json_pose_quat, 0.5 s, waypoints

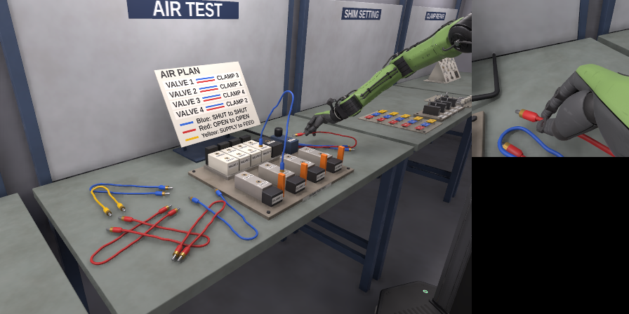R 361 -577 906, 58 -13 -81, -19 -98 3, 0, tips 21 41 125, 21 59 127, 6 33 91, -10 41 108. Base. Camera 1030 623 1361, -25 -88 -39, -96 27 0
{"arm": {"position": [0.361, -0.577, 0.906], "rotation": [0.042, 0.947, -0.087, 0.308], "gripper": 0.000, "thumb": [0.021, 0.041, 0.125], "index": [0.021, 0.059, 0.127], "middle": [0.006, 0.033, 0.091], "ring": [-0.010, 0.041, 0.108]}, "base": [0.000, 0.000, 0.000]}

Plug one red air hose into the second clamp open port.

{"arm": {"position": [0.361, -0.576, 0.964], "thumb": [0.020, 0.048, 0.122], "index": [0.021, 0.054, 0.125], "ring": [-0.011, 0.039, 0.106]}}
